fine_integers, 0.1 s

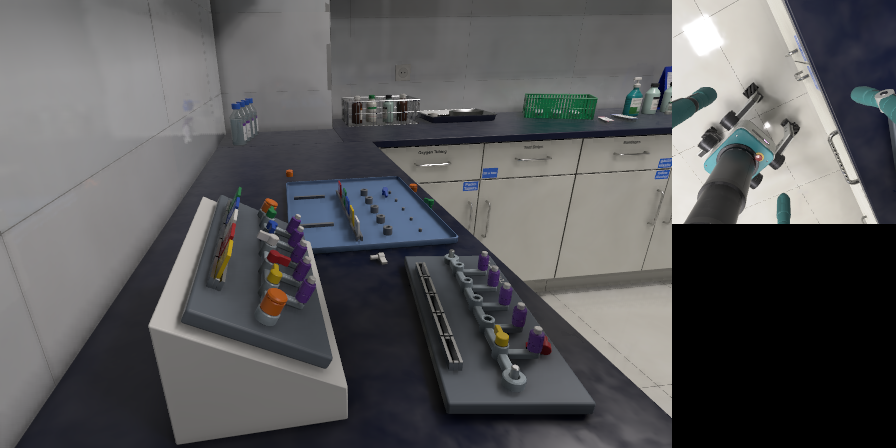R 423 129 95, 0 -1 -100, 26 -96 1, 149, tips 0 -81 200, 70 40 200, -70 40 200. Base. Camera 879 180 326, -40 -83 -38, -90 44 -2
42324,12918,9542,31002,4138,10,14888,0,-8076,19981,7024,4020,19981,-7019,4009,20000,0,0,0

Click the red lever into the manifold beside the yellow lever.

42389,12573,9588,31055,4110,35,14913,0,-8030,19975,6995,4030,19974,-7002,3990,19989,-143,722,133
